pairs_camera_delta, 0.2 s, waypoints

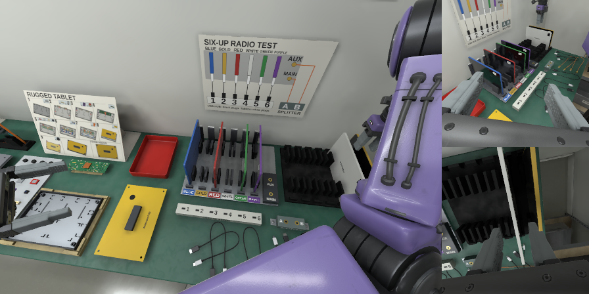R 503 -3 623, 0 62 79, 99 10 -8, 40. L -327 86 366, 83 -16 54, 42 81 -41, 94. Base. Head -21 52. Camera 1527, 0 -61 -79

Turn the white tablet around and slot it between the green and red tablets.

R: position x=+1 y=+24 z=+30 rotation rx=+0.0 ry=+0.2 rz=+0.3 grip=-6 | L: position x=+0 y=-1 z=+0 | base forward=+0 left=+0 turn_left=+0.0
